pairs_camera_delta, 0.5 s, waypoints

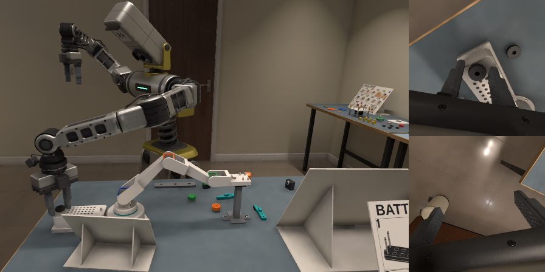R -587 -250 1223, -4 96 28, 71 23 -67, 110. L -428 213 808, -3 96 29, 55 -23 80, 37. Base. Camera 513, 4 -96 -28

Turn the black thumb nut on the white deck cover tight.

R: position x=+0 y=+0 z=+0 | L: position x=+0 y=-1 z=+0 rotation rx=+1.8 ry=-64.7 rz=-19.7 | base forward=+0 left=+0 turn_left=+0.0
